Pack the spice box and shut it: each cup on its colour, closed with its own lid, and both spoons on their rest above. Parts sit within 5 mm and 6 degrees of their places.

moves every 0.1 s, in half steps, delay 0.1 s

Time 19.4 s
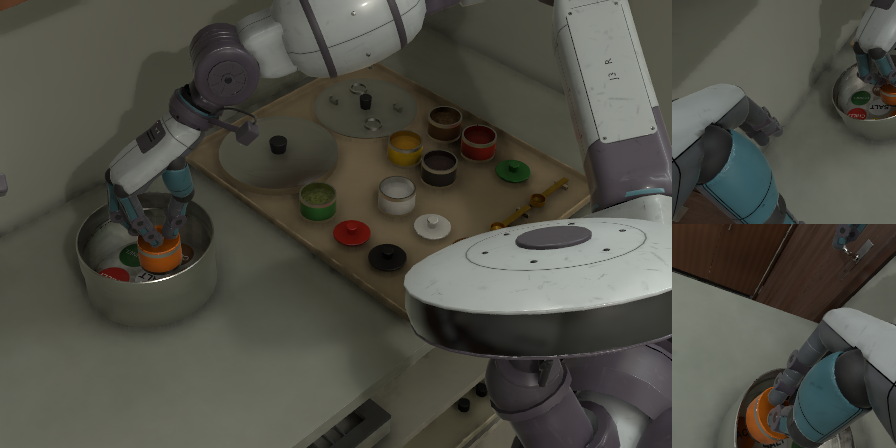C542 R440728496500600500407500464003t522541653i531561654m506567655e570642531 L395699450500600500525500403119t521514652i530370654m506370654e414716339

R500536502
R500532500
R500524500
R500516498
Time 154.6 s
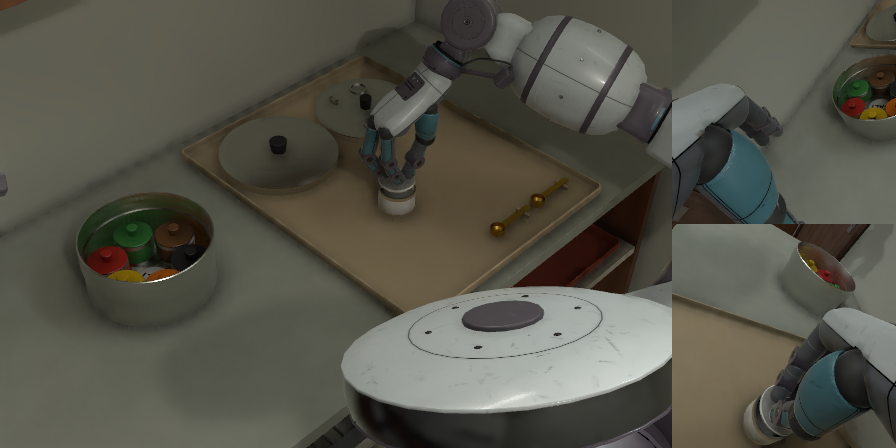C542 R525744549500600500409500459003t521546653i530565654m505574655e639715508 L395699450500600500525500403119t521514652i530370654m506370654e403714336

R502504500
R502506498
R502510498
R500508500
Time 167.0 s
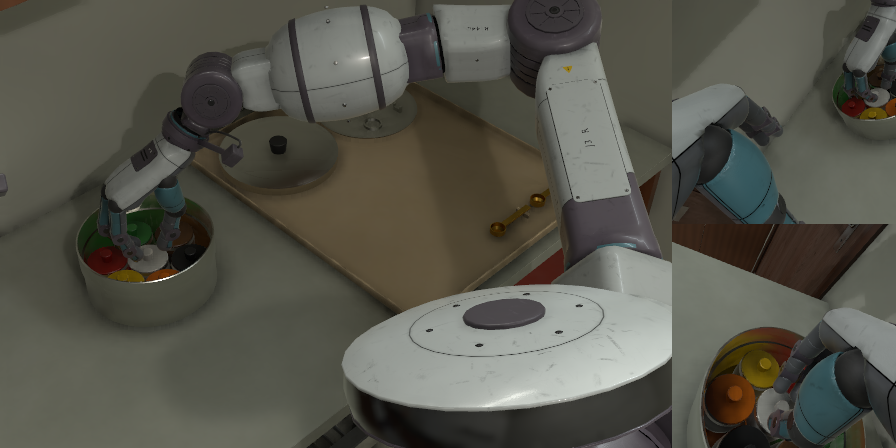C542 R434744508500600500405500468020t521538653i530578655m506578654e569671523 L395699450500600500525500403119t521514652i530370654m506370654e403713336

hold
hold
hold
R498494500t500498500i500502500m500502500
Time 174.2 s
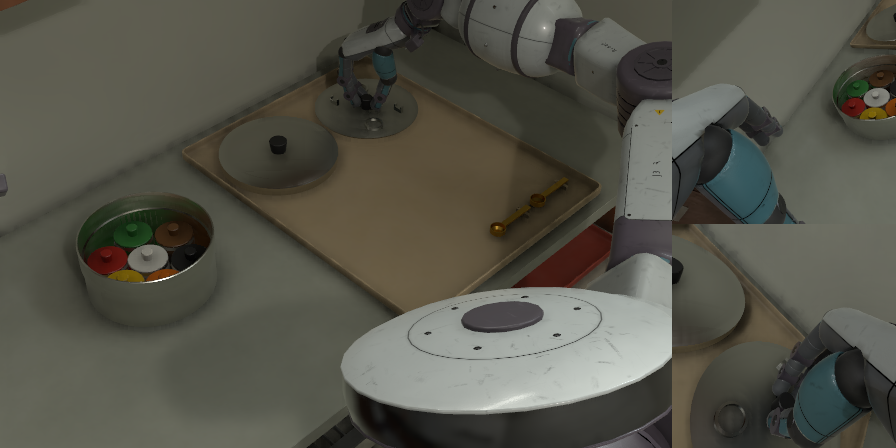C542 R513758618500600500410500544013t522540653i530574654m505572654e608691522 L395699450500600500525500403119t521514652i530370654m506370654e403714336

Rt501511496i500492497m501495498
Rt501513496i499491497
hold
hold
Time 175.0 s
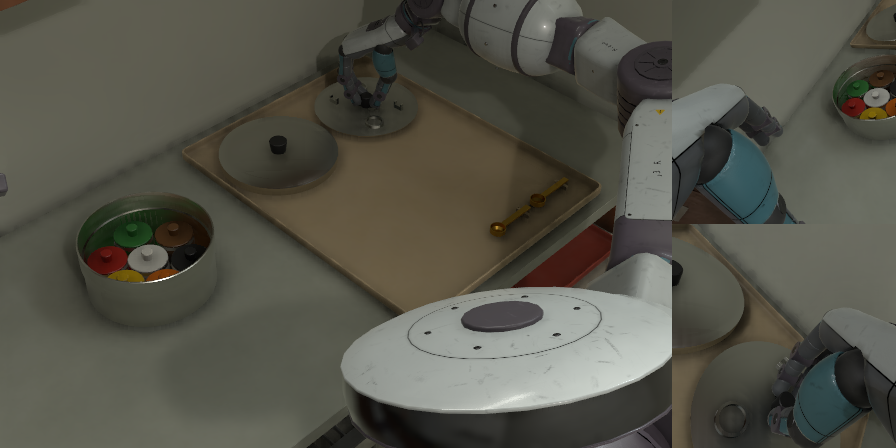C542 R513756618500600500410500544011t522541653i530573654m506571654e608691522 L395699450500600500525500403119t521514652i530370654m506370654e403714336

R500456500
R500448500t502517495i499488496m500494498
R498440500t502519494i500487495
R496434498
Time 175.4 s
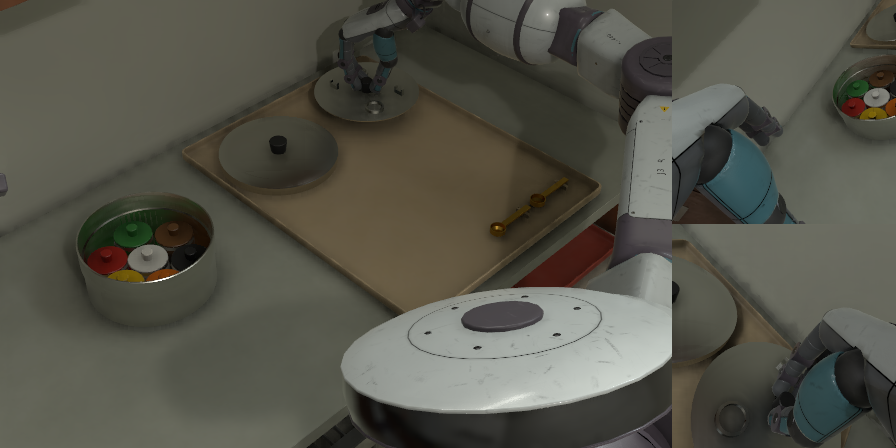C542 R513747619500600500410500544011t522541653i529573654m506571654e608689522 L395699450500600500525500403119t521514652i530370654m506370654e403714336

R491426487
R483428474
R469442456500508500500
R458464443500514500500
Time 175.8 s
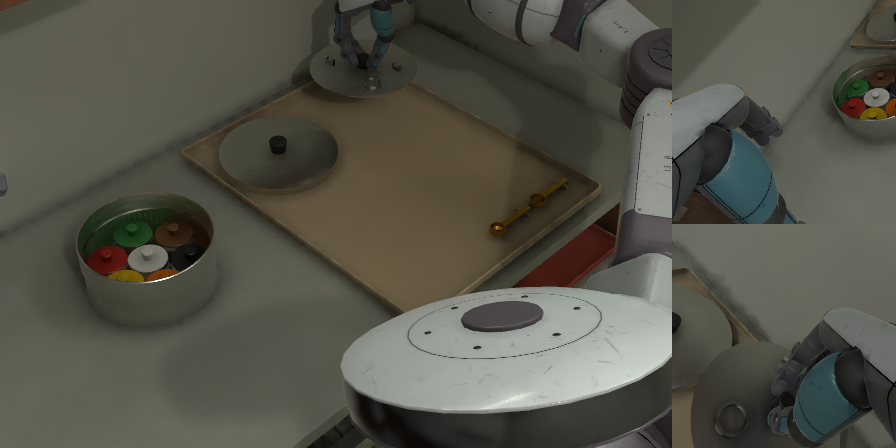C542 R510733615500600500410500544010t522541653i530573654m506571654e609686521 L395699450500600500525500403119t521514652i530370654m506370654e403714336

R451482434500516500500e523508495
R449494432500516500500
R447500432498514500500
R447502432498514500500
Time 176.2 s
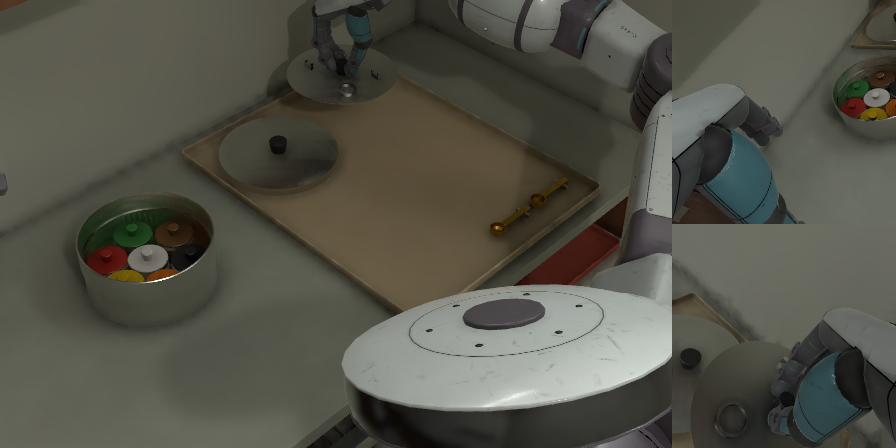C542 R501730602500600500416500554010t522541653i530573654m506571654e613686520 L395699450500600500525500403119t521514652i530370654m506370654e403713336

R447500432500514500500
R451500432500514500500
R451502432500514502500
R449502432498514502500
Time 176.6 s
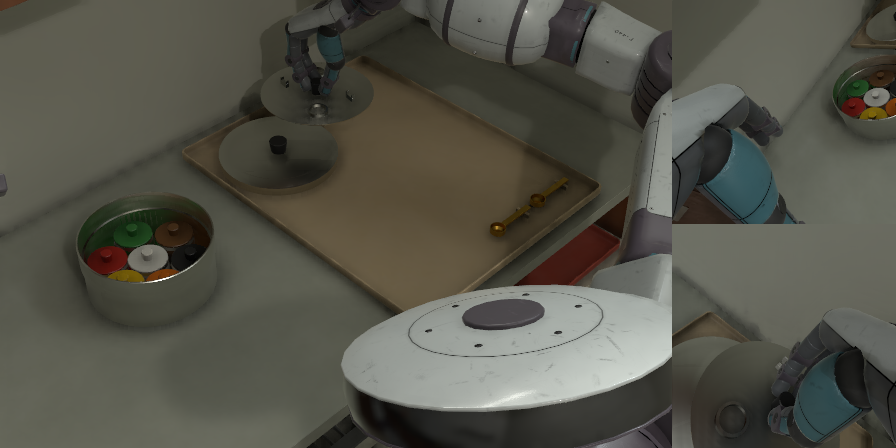C542 R491730588500600500422500562010t522541653i530573654m506571654e613685520 L395699450500600499525500403119t521514652i530370654m506370654e403714336

R448502430500514500500
R448500430500512500500e479484504
R448500428500512500500
R448500430498514500500
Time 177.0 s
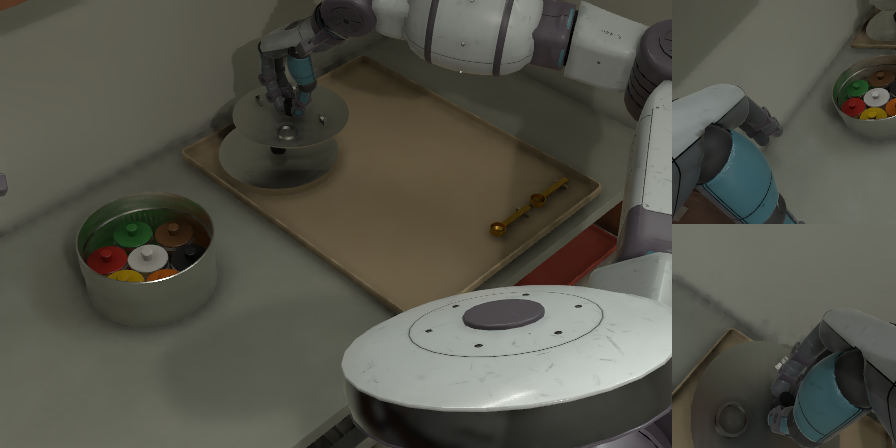C542 R482731576500600500427500569010t522541653i530573654m506571654e610682520 L395699450500600499525500403119t521514652i530370654m506370654e403713336

R448500428500514500500
R448500428500514500500
R448500428500514500500
R446498429498514500500e447464502
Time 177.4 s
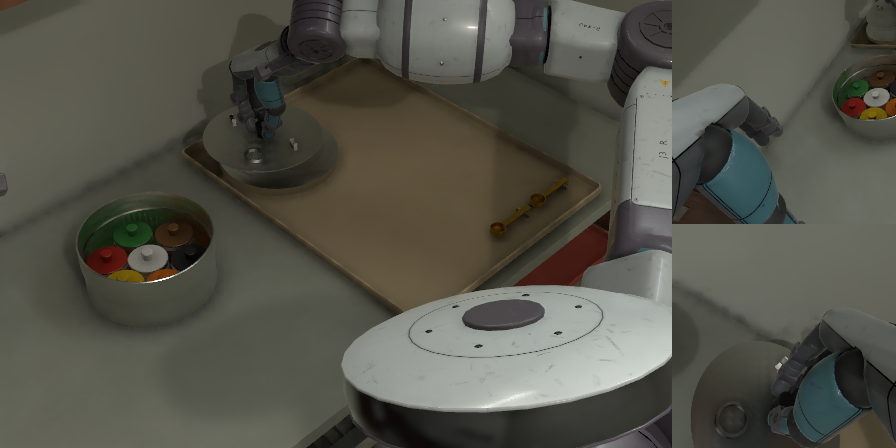C542 R470731559500600500436500577010t522541653i530573654m506571654e603676521 L395699450500600499525500403119t521514652i530370654m506370654e403714336

R447498432500514500500
R451498434500514500500
R451496434500514500500
R449496432500514498500e434462497
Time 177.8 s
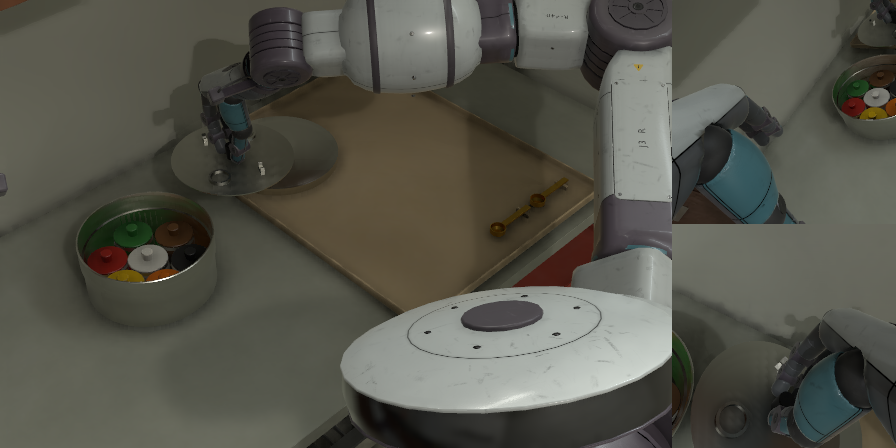C542 R460731546499600500444500583010t522541653i530573654m506571654e592669521 L395699450500600499525500403119t521514652i530370654m506370654e403714336

R448498430500514498500
R448500430500514500500
R448500430500514500500
R450502428500514500500
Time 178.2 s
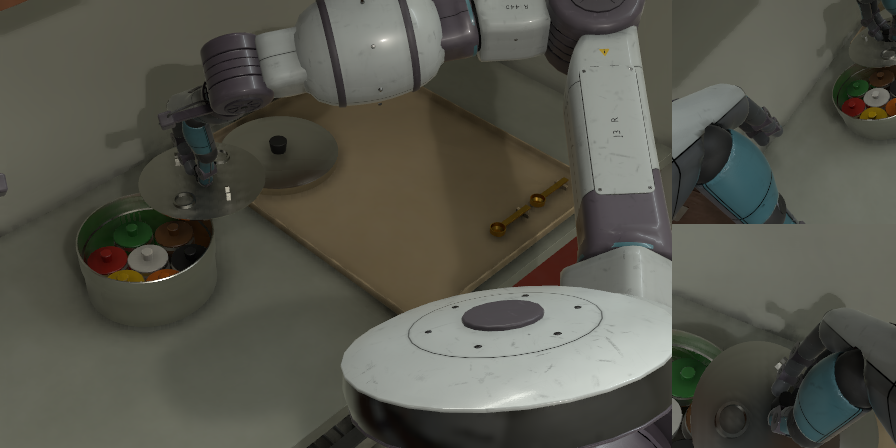C542 R449731532500600500452500588010t522541653i530573654m506571654e579661520 L395699450500600499525500403119t521514652i530370654m506370654e403714336

R453502430500514500500
R457502437500512500500e431476486
R460500445500510500500
R463502454498508500500
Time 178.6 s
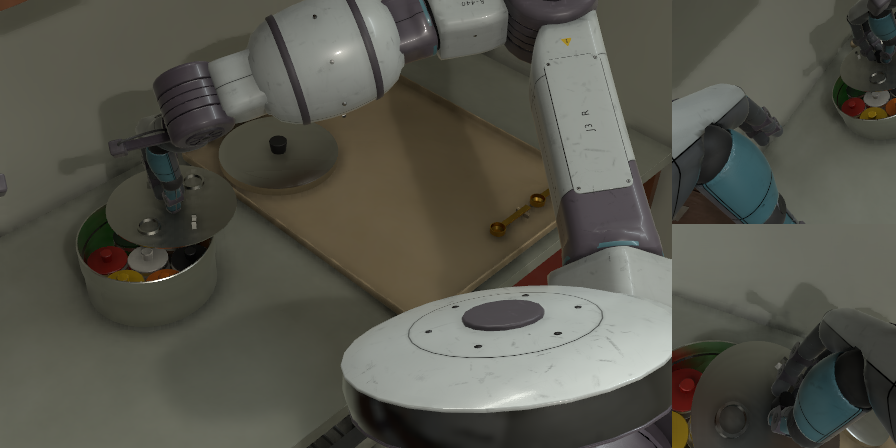C542 R440731518500600500461500592010t522541653i530573654m506571654e564654517 L395699450500600499525500403119t521514652i530370654m506370654e403714336

R470500462498508500500t503519493i499487495
R475500469500506500500
R481500476500506500500
R484500482500504500500
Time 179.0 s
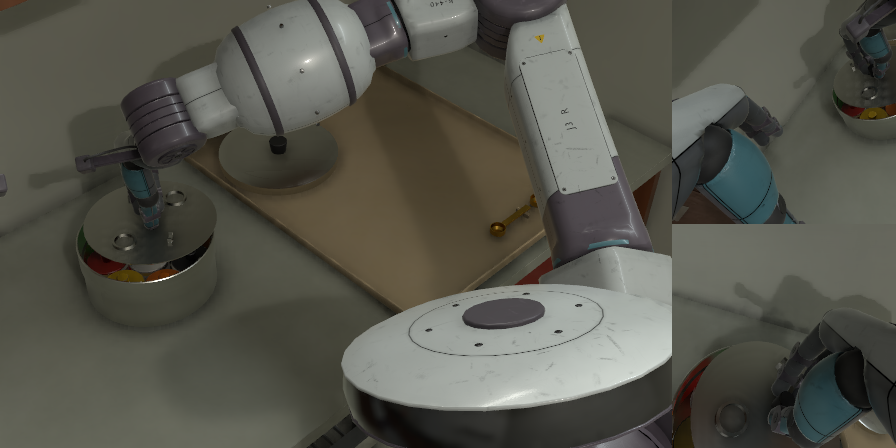C542 R434732511500600500466500594010t522542652i530573654m506571654e554651514 L395699450500600499525500403119t521514652i530370654m506370654e403713336

R491500491
hold
hold
hold
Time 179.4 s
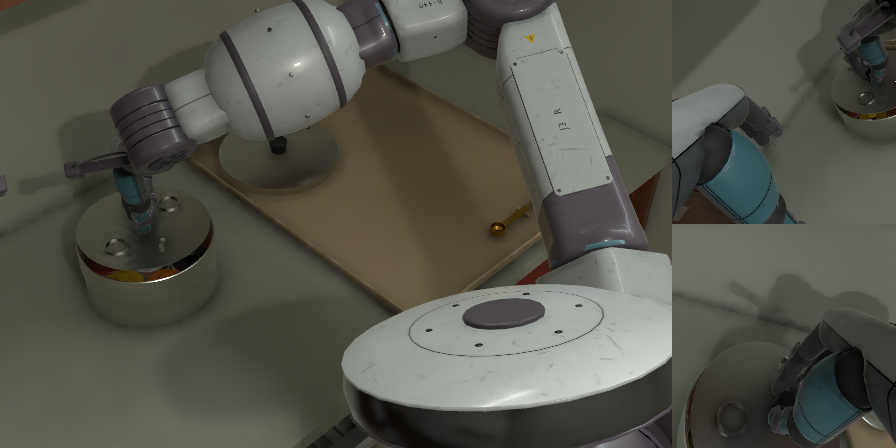C542 R432732509500600500467500594010t522542652i530573654m506571654e550650512 L395699450500600500525500403119t521514652i530370654m506370654e403713336

hold
R500500500502500500500
R502504500
R502508500504500500500
